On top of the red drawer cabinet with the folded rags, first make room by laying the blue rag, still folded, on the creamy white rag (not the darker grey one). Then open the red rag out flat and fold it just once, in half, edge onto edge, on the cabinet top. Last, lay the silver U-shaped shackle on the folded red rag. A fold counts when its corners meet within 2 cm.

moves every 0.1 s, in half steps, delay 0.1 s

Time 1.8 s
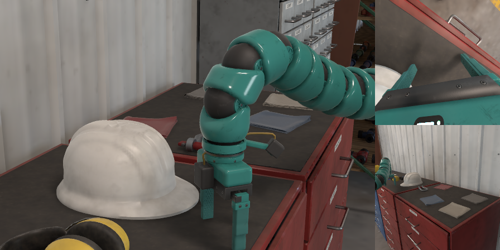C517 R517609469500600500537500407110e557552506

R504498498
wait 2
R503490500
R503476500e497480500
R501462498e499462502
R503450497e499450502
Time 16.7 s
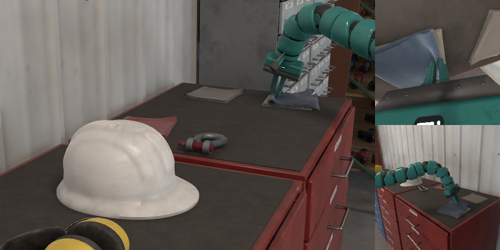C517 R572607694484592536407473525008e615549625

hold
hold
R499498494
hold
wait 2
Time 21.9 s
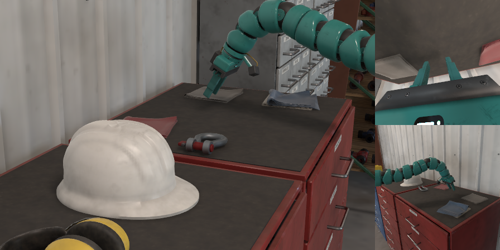C517 R525600669457588522451499413040e592549616

R594498571500522497500
R594498565500524497500
R597500561500524497500
R602502559498522499497e550504530
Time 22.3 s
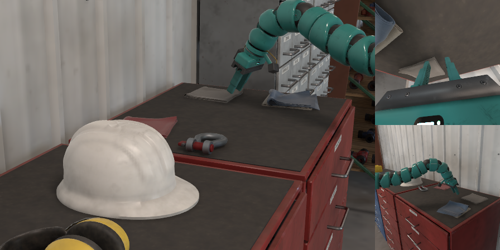C517 R544600684463588529437499422037e602552621

R600500555498522499500e550498530
R602498555500522497500e550494530
R603500550500522497500e548498526
R606500547498522499500e551498526
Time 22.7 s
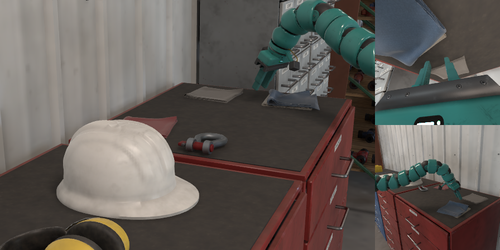C517 R565600696469589533426499433034e613554626

R607500543498522499500e552496522
R608500541498522499496
R609500537500522497500
R604498533500522497500
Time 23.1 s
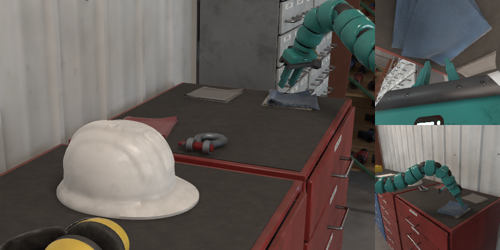C517 R588601704475590536416499445034e624555630

R588498525498520499500
R567498516498514499500
R536500506
R513500500501502498500
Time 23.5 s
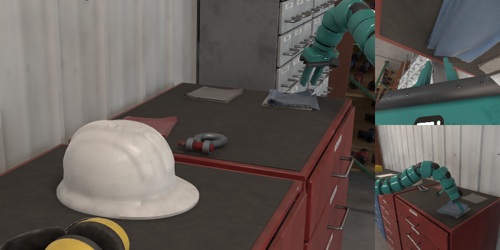C517 R602601709480590538411499454030e630556632

hold
hold
R500498497
R498498496500496500500
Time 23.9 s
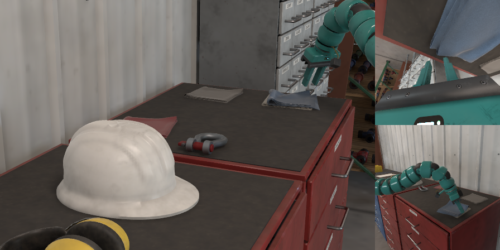C517 R602601709480590538411500454030e630556632

R497498495500488503500
R495500493502478504505
R493500492503468503500
R492500491505462504508
